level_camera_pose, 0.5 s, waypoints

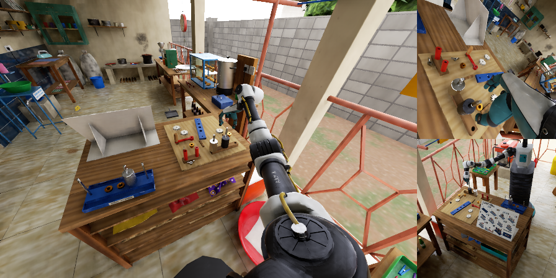R 125 430 689, 0 100 0, -83 0 56, 62, tips 15 8 124, 23 85 126, 6 85 125, -10 40 66, -21 39 60. Base. Head -40 36. Camera 1432, 2 62 79, 100 -3 0
R531608422500600500417500556062t500500500i500500500m500500500r500500500l500500500 B500500500 E500500

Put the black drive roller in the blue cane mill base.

R531632422500600500417500556062i500501500l501500499
